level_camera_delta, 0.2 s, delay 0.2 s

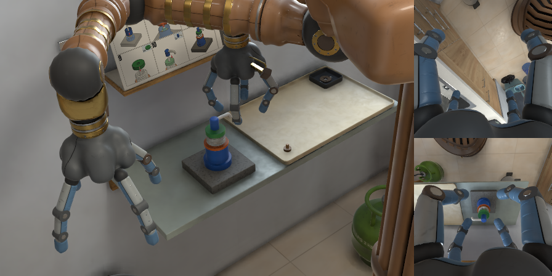R 20 810 1202, 1 100 0, -98 1 19, 90, tips 0 -55 179, 54 0 179, 0 55 179, -54 0 179. L -234 707 747, 0 100 0, 68 0 73, 195, tips 0 110 179, 110 0 179, 0 -110 179, -110 0 179. Camera 1107, -5 60 80, 100 8 0

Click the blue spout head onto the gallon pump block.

done
